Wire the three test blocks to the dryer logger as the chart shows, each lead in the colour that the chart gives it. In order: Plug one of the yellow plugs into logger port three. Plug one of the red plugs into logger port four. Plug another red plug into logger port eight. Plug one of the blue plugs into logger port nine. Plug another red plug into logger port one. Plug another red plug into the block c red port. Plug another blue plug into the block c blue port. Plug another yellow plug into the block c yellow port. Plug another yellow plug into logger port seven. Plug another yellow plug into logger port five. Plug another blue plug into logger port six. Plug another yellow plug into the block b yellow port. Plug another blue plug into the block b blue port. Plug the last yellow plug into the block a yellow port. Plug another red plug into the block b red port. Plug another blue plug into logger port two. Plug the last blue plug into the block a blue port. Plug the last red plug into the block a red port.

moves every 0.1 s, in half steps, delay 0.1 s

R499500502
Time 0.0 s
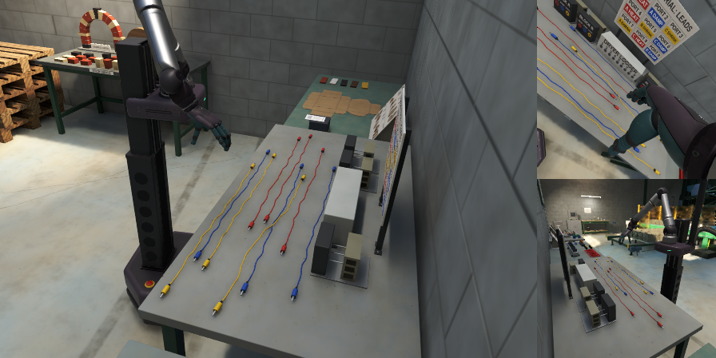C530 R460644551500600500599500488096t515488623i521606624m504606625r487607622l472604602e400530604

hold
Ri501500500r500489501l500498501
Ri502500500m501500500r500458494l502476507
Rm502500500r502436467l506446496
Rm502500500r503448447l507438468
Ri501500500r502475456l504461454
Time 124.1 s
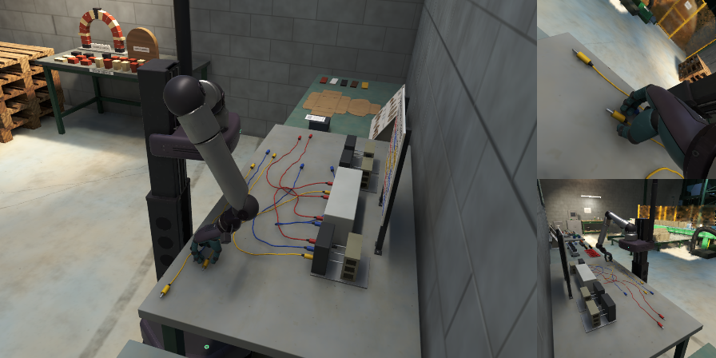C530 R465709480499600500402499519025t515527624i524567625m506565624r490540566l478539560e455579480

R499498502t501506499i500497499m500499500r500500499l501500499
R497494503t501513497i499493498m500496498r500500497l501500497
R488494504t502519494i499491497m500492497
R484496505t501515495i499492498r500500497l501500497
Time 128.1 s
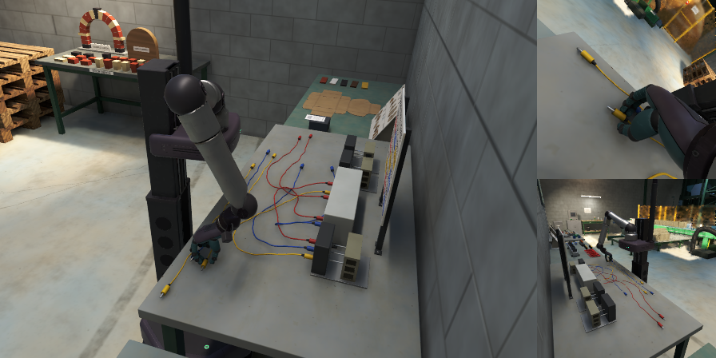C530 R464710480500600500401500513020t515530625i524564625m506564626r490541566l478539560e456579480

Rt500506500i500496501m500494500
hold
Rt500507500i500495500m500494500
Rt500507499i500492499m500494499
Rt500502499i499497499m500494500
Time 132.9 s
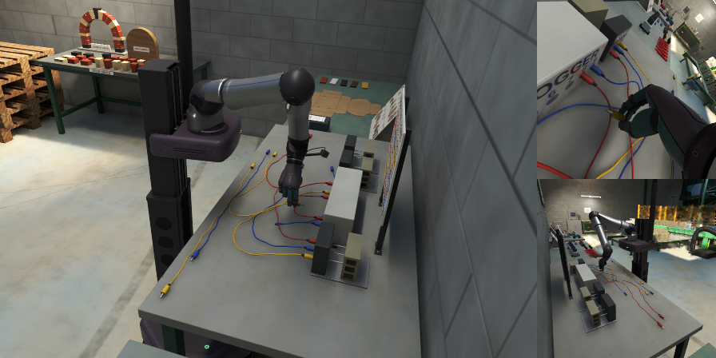C530 R534697547500600500478500402008t514535625i524558626m506556625r490542556l478542551e525581516

R555516481500518500500
R569518477500518500500
R571512478500514500500
R564508480500510500500
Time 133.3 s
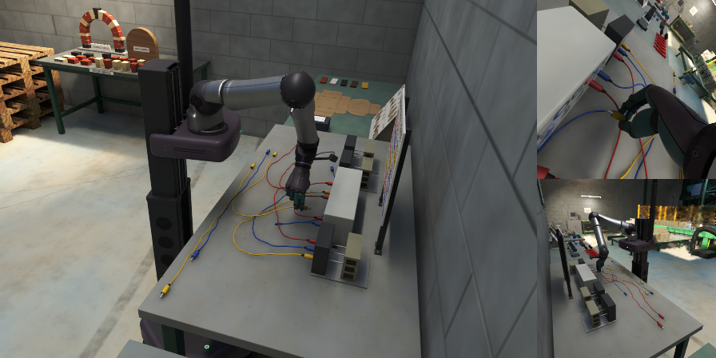C530 R544700544500600500469500405008t514535625i524558626m506556625r490542556l478542551e527584516

R549502485
R536500489500502500500e503512499
R524500491
R520500492
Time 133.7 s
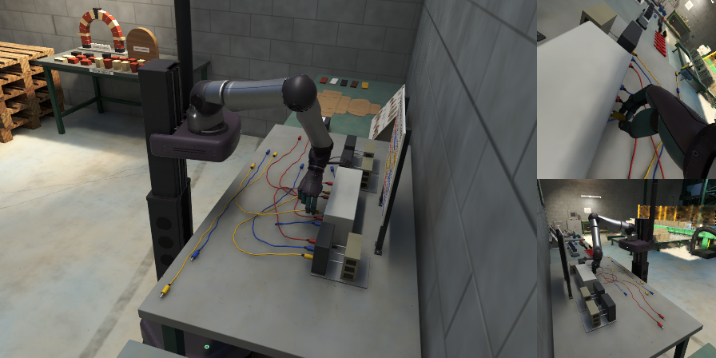C530 R552700541500600500466500406008t514535625i524558626m506556625r490542556l478542551e527585517

hold
R505498498
hold
R500498500
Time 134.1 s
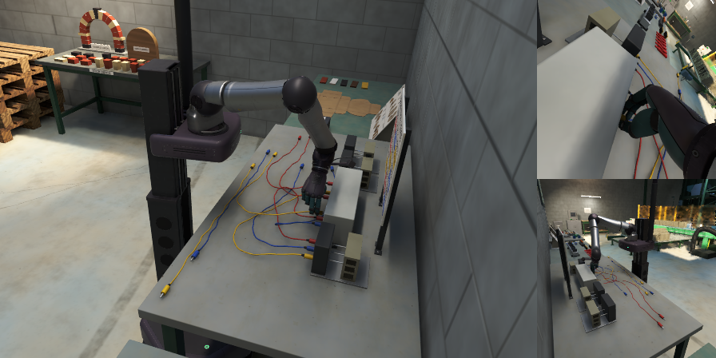C530 R555700540500600500466500406008t513535625i524558626m506556625r490542556l478542551e527586516

hold
hold
hold
R505500498t504522492i498489496m500490496r500501500
R510498497t504523491m500490495
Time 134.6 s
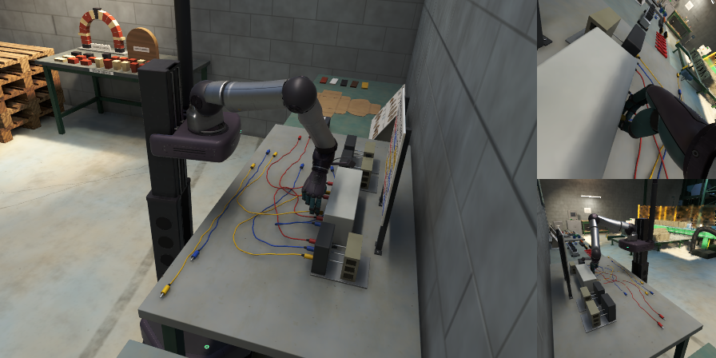C530 R555700540500600500466500406008t513535625i524558626m506556626r490543556l478542551e527586516

R514498496i498488495
R518496498
R522496497
R522496499
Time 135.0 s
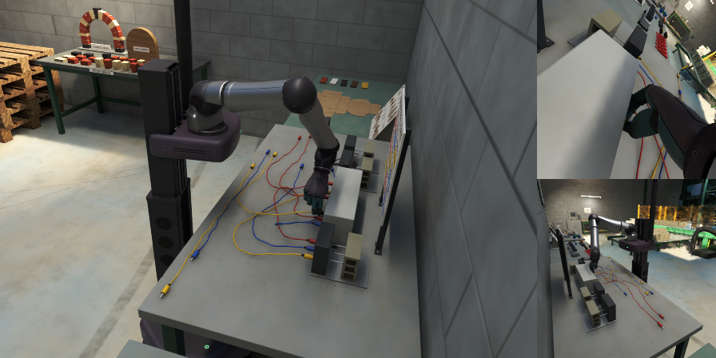C530 R557700540499600500466500406007t513535625i524558626m507556625r490543556l478542551e528587517

R526496498
R528494499
hold
hold
